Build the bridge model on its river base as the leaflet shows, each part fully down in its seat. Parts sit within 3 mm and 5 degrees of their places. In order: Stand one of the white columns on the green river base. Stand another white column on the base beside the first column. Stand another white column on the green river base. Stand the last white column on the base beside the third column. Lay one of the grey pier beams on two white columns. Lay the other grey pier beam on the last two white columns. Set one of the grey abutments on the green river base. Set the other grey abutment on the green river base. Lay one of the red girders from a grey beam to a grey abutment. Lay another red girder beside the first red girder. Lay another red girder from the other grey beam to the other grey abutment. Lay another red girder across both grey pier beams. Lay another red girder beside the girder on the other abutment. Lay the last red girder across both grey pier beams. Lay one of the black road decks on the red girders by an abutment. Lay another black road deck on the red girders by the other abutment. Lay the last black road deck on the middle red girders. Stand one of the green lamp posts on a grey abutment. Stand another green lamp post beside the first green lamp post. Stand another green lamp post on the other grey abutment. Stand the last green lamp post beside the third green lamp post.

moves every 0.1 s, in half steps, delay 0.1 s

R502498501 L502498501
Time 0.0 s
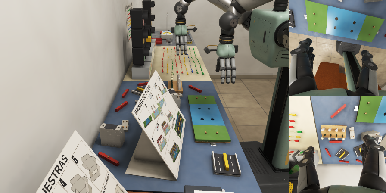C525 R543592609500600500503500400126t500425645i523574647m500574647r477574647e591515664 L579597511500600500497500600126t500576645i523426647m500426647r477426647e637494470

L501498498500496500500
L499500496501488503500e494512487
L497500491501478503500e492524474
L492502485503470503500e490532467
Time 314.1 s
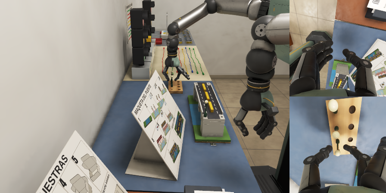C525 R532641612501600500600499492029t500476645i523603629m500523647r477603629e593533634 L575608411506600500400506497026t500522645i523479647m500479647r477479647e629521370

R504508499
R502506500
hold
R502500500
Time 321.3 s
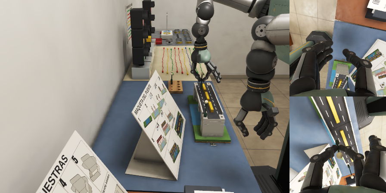C525 R559608525509600497591491461000t500491645i523584642m500509647r477584642e572509594 L575608410507600500400507497026t500522645i523479647m500479647r477479647e629522370

R524496432500506500500
R524496432498508500500
R522496432498508500500
R522498432498508500500
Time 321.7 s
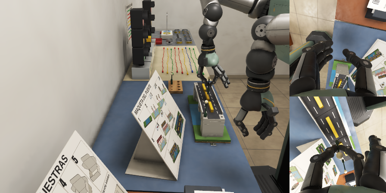C525 R564608509509600496589491455000t500491645i523584642m500509647r477584642e569510581 L575608410506600500400506497026t500522645i523479647m500479647r477479647e629522370

R520500432500506500500
R516500433500506500500e499502431
R514502433498506500500
R512506433498504500500
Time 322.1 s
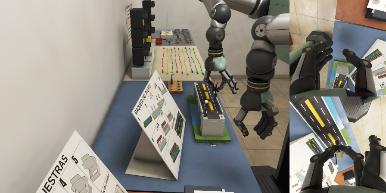C525 R568608492509600496586490450000t500491645i523584642m500509647r477584642e568512563 L575608410506600500400507497026t500522645i523479647m500479647r477479647e629522370

R512506433500504500500
R511508438500504500500
R509514452498504500500
R505520469
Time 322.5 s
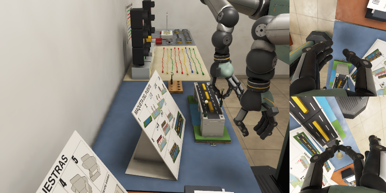C525 R571610477509599496584490447000t500491645i523584642m500509647r477584642e569515550 L575608410506600500400506497026t500522645i523479647m500479647r477479647e629522370

R502522488
R502520500
R501510504
hold
